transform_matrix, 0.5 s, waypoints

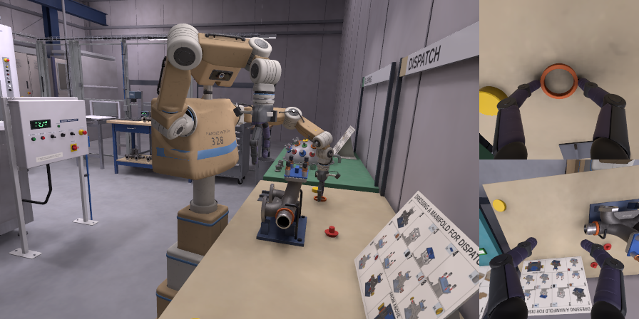R 376 -319 353, -1 0 -100, 0 100 0, 73, tips 0 -45 146, 0 44 147. L 475 398 20, 0 0 -100, 0 -100 0, 61, tips 0 39 146, 0 -39 147. Base. Camera 640 -1095 523, -38 90 -22, 92 40 4
right matrix: -1.000 -0.001 -0.005 0.376 -0.001 1.000 0.000 -0.319 0.005 0.000 -1.000 0.353; gripper: 0.073; thumb: 0.000 -0.045 0.146; index: 0.000 0.044 0.147
left matrix: 1.000 -0.001 0.000 0.475 -0.001 -1.000 0.002 0.398 0.000 -0.002 -1.000 0.020; gripper: 0.061; thumb: 0.000 0.039 0.146; index: 0.000 -0.039 0.147
base: 0.000 0.000 0.000

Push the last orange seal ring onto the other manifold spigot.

right matrix: -1.000 -0.001 -0.006 0.376 -0.001 1.000 0.002 -0.319 0.006 0.002 -1.000 0.353; thumb: 0.000 -0.046 0.146
left matrix: 0.999 -0.028 0.016 0.483 -0.026 -0.992 -0.123 0.381 0.019 0.123 -0.992 0.063; gripper: 0.059; thumb: 0.000 0.038 0.146; index: 0.000 -0.037 0.147
